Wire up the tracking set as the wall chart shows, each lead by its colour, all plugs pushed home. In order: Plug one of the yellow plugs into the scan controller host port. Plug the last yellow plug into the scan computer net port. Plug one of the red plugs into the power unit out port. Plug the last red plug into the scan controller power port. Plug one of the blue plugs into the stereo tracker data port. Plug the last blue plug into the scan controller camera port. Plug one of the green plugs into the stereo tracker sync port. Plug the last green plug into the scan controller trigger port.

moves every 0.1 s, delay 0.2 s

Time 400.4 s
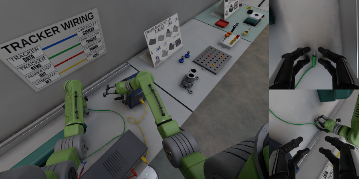C555 R465654349428569512430430486059t518462647i518538647m482521646r482478646e537616269 L413696343491599495448500586020t518518647i518482646m482481646r482519646e438631271 E494555

Lr500497500
Lr500499500
Lr500501499
Lr500502499
Lr500503500
L500500500r500501500
hold
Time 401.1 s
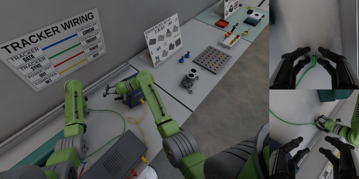C555 R464654349428569512430430486059t518462647i518538647m482521646r482478646e537616269 L413696343491599495448500586020t518518647i518482646m482482646r482518646e438631271 E494555

Lm500501500
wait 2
L498499498500501500500
L495499496500503500500
L495500496
L498501497
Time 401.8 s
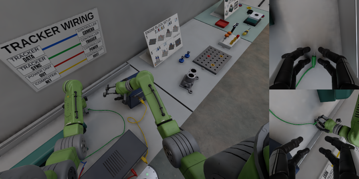C555 R464654349428569512430430486059t518462647i518538647m482521646r482478646e537616269 L412696343491599495450500587020t518518647i518482646m482483646r482518646e438631271 E494555

L500502498
Lm500498501r500499501
hold
Lm500496502
Lm500507501r500491501
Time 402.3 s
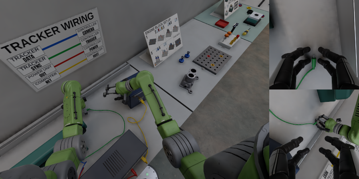C555 R464654349428569512430430486059t518462647i518538647m482521646r482478646e537616269 L411696343491599496451499587020t518518647i518482646m482482646r482517647e438632271 E494555

Lm500518493r500482493
Lr500484493
Lm500510495r500492495
Lm500508496
hold
Lr500493498
